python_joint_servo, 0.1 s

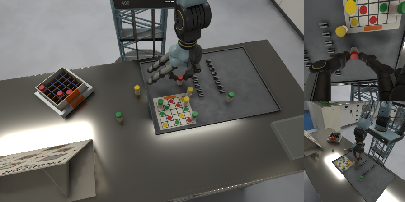R joints -20 25 -1 129 1 26 108, 525 164 930, 0 0 -100, 1 -100 0, 17, tips 0 -21 176, 30 124 157, 0 19 178, -30 121 160. Torso joints 530. Camera 1022 31 1583, -51 2 -86, 4 100 0
arm.servo_j([-0.351, 0.442, -0.013, 2.249, 0.012, 0.449, 1.884])
arm.gripper.move(0.017)
arm.move_thumb(0.000, -0.021, 0.176)
arm.move_index(0.030, 0.124, 0.157)
arm.move_middle(0.000, 0.019, 0.178)
arm.move_ring(-0.030, 0.121, 0.160)
torso.move(0.530)

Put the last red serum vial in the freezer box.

arm.servo_j([-0.351, 0.438, -0.014, 2.249, 0.012, 0.453, 1.884])
arm.gripper.move(0.000)
arm.move_thumb(0.000, 0.003, 0.165)
arm.move_index(0.030, 0.117, 0.163)
arm.move_middle(0.000, -0.016, 0.160)
arm.move_ring(-0.030, 0.115, 0.165)
